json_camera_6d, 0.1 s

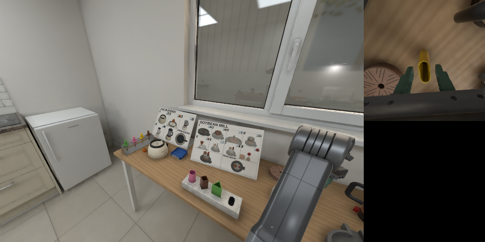R 686 304 611, 0 93 37, 16 36 -92, 42. Base. Camera 595, 0 -93 -37
{"arm": {"position": [0.686, 0.304, 0.611], "rotation": [0.987, -0.062, 0.149, 0.162, 0.364, -0.917], "gripper": 0.042}, "base": [0.000, 0.000, 0.000]}

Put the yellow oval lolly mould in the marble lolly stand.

{"arm": {"position": [0.686, 0.316, 0.615], "rotation": [0.987, -0.062, 0.149, 0.161, 0.364, -0.917], "gripper": 0.042}, "base": [0.000, 0.000, 0.000]}
